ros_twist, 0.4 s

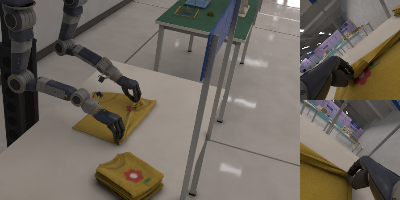R 559 -181 29, 42 1 -91, 91 0 42, 0, tips 15 43 122, 17 58 125, 4 55 125, -12 51 122, -28 52 109. L 493 121 32, 42 0 -91, -91 -1 -42, 0, tips 15 -51 120, 24 -56 126, 3 -53 125, -12 -48 122, -28 -50 109. Base. Camera 1145 -1489 1051, -29 82 -50, 91 39 11

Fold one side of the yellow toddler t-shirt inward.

right_twist: {linear: {x: -0.020, y: -0.001, z: 0.006}, angular: {x: 0.00, y: 0.00, z: 0.00}}
right_gripper: {position: 0.033}
right_thumb: {thumb_x: -0.011, thumb_y: -0.130, thumb_z: 0.050}
right_index: {index_x: 0.003, index_y: 0.088, index_z: 0.024}
right_middle: {middle_x: -0.001, middle_y: 0.070, middle_z: 0.014}
right_ring: {ring_x: 0.001, ring_y: 0.042, ring_z: 0.000}
right_little: {little_x: 0.000, little_y: 0.050, little_z: 0.002}
left_twist: {linear: {x: -0.022, y: 0.001, z: 0.006}, angular: {x: 0.00, y: 0.00, z: 0.00}}
left_gripper: {position: 0.032}
left_thumb: {thumb_x: -0.012, thumb_y: 0.136, thumb_z: 0.048}
left_index: {index_x: 0.005, index_y: -0.096, index_z: 0.022}
left_middle: {middle_x: -0.002, middle_y: -0.063, middle_z: 0.013}
left_ring: {ring_x: -0.003, ring_y: -0.055, ring_z: 0.000}
left_little: {little_x: -0.001, little_y: -0.054, little_z: 0.000}
cmd_vel: {linear: {x: 0.000, y: 0.000}, angular: {z: 0.000}}
